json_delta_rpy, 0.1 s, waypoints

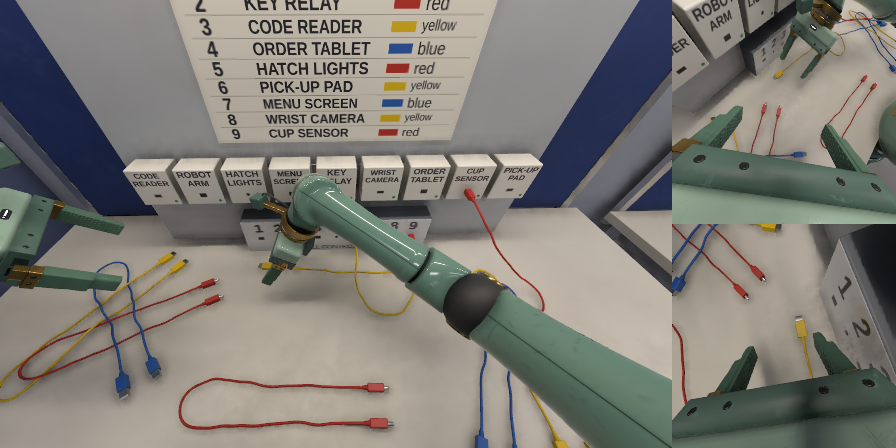R 511 114 63, 5 50 -87, 99 -12 -1, 79. L 425 317 215, 29 -57 -77, -89 -45 0, 110. Base. Head -3 44. Camera 170 -4 503, 72 -4 -70, -5 -100 0

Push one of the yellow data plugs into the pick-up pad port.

{"right": {"position": {"x": 1.3, "y": 0.1, "z": -2.5}, "rotation": {"roll": 0.1, "pitch": -0.1, "yaw": -0.6}, "grip": 0.75}, "left": {"position": {"x": 0.2, "y": -0.6, "z": -0.1}, "rotation": {"roll": 0.1, "pitch": 0.1, "yaw": 0.3}}, "base": {"forward": 0.3, "left": 0.0, "turn_left": 0.0}, "head": {"pan": -0.3, "tilt": -0.4}}
